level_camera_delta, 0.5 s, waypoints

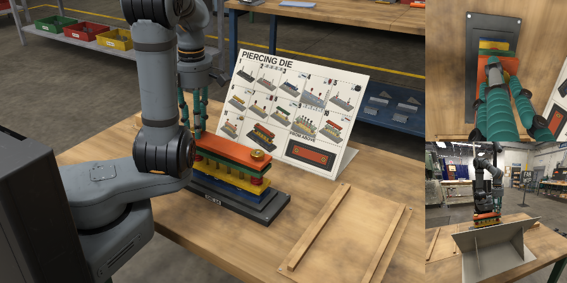R -61 520 898, 0 100 1, -22 -1 98, 33. Base. Camera 686, -2 53 85, 100 3 0

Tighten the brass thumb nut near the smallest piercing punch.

R500500499499616501467 B500500500
